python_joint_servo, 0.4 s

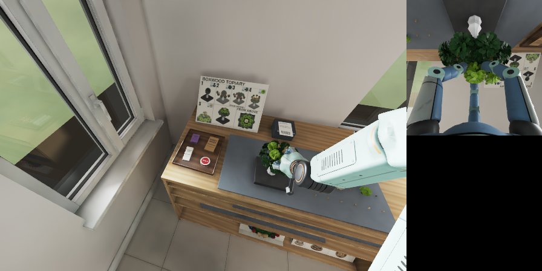R joints 0 20 138 2 -27 -61, 496 1 995, 70 -1 -72, 37 86 35, 30, tips 0 -21 146, 20 12 146, -20 12 146. Torso joints 320. Base. Head 15 48. Camera 44 231 1570, 65 17 -74, 26 -97 0
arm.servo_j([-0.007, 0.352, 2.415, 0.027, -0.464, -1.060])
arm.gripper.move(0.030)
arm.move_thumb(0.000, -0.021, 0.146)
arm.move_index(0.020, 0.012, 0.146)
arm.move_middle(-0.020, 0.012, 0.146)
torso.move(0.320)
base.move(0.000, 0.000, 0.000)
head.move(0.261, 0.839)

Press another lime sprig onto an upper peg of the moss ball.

arm.servo_j([-0.009, 0.350, 2.415, 0.034, -0.460, -1.063])
arm.gripper.move(0.034)
arm.move_thumb(0.000, -0.024, 0.146)
arm.move_index(0.022, 0.013, 0.146)
arm.move_middle(-0.023, 0.013, 0.146)
